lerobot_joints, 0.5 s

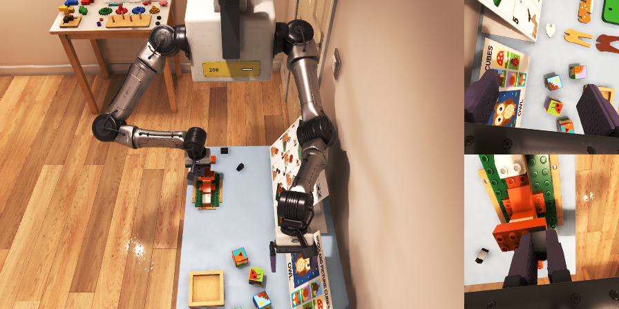R joints 42 40 -78 127 48 -94 81, 323 -133 112, 1 0 -100, 1 -100 0, 14. L joints 68 9 -40 50 28 -74 23, 794 161 307, 57 0 -82, 0 -100 0, 94. Torso joints 396. Base. Camera 1210 20 1285, -64 -2 -77, 0 100 -2
{"right_j1.pos": 42.0, "right_j2.pos": 40.0, "right_j3.pos": -78.5, "right_j4.pos": 127.1, "right_j5.pos": 48.4, "right_j6.pos": -94.4, "right_j7.pos": 80.8, "right_grip.pos": 15, "left_j1.pos": 67.7, "left_j2.pos": 8.6, "left_j3.pos": -39.9, "left_j4.pos": 49.5, "left_j5.pos": 27.9, "left_j6.pos": -73.8, "left_j7.pos": 23.5, "left_grip.pos": 100, "t1.pos": 396.4, "forward.pos": 0.0, "left.pos": 0.0, "turn_left.pos": 0.0}

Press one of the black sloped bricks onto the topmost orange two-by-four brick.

{"right_j1.pos": 41.7, "right_j2.pos": 40.2, "right_j3.pos": -78.6, "right_j4.pos": 126.7, "right_j5.pos": 48.3, "right_j6.pos": -93.9, "right_j7.pos": 80.5, "right_grip.pos": 0, "left_j1.pos": 67.6, "left_j2.pos": 8.7, "left_j3.pos": -39.9, "left_j4.pos": 49.7, "left_j5.pos": 27.9, "left_j6.pos": -73.9, "left_j7.pos": 23.6, "left_grip.pos": 100, "t1.pos": 396.3, "forward.pos": 0.1, "left.pos": 0.0, "turn_left.pos": 0.0}
